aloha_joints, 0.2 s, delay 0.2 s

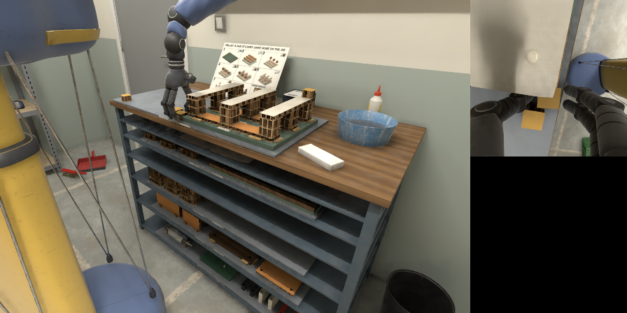R joints 83 46 -121 130 -64 -26 6, 466 -230 920, -1 0 -100, -96 29 1, 56, tips 0 -40 176, 15 38 178, -15 39 178. Torso joints 922. Base. Camera -487 -734 1267, 85 24 -46, 28 -96 1
[1.446, 0.807, -2.112, 2.261, -1.111, -0.452, 0.096, 0.37, 0.000, -0.040, 0.176, 0.015, 0.038, 0.178, -0.015, 0.039, 0.178, 0.922, 0.000, 0.000, 0.000]

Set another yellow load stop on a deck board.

[1.446, 0.808, -2.112, 2.262, -1.111, -0.454, 0.096, 0.25, 0.000, -0.033, 0.176, 0.015, 0.032, 0.178, -0.015, 0.032, 0.178, 0.922, 0.000, 0.000, 0.000]
